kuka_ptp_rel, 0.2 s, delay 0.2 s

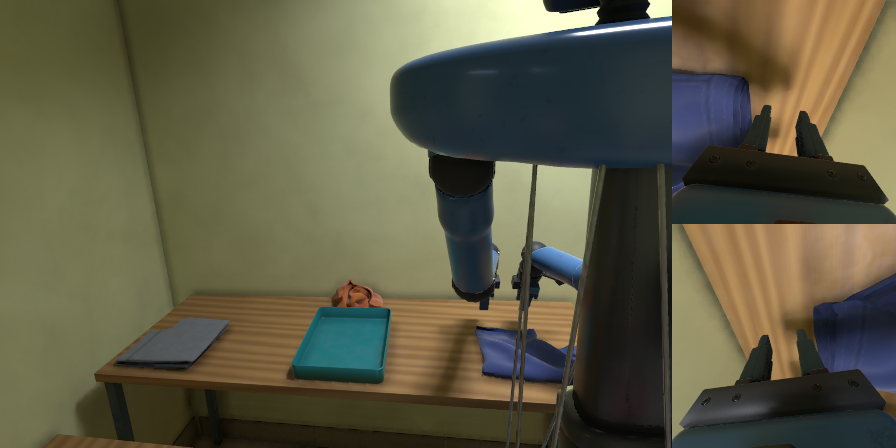R joints -19 31 58 -6 -65 -69, 674 -32 96, 41 4 -91, -91 1 -41, 36. L joints -13 27 63 -4 -67 -76, 673 94 96, 40 -3 -92, 92 2 40, 36. Torso joints 758. Base. Camera -698 281 746, 94 21 -25, 20 -98 -7

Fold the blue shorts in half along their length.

R: PTP_REL {A1 -0.18, A2 -3.46, A3 5.98, A4 -0.19, A5 -2.57, A6 0.45}
R: GRIP(54.9)
L: PTP_REL {A1 -0.38, A2 -2.76, A3 4.78, A4 -0.13, A5 -2.49, A6 -0.31}
L: GRIP(55.3)
